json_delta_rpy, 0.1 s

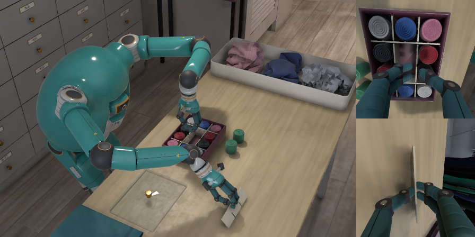R 754 -269 36, 71 -6 -70, 70 -7 71, 0, tips 0 -8 145, 12 7 146, -12 6 147. L 471 9 92, 0 0 -100, -100 10 0, 13, tips 0 15 145, 12 -15 147, -12 -15 147. Base. Camera 1045 -1312 1262, -34 71 -62, 91 41 -2

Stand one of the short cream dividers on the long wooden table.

{"right": {"thumb": {"thumb_x": 0.0, "thumb_y": -3.0, "thumb_z": 1.5}, "index": {"index_x": 0.0, "index_y": 2.1, "index_z": 1.1}, "middle": {"middle_x": 0.0, "middle_y": 2.9, "middle_z": 1.5}}, "left": {"position": {"x": -0.7, "y": 0.4, "z": -4.4}}}
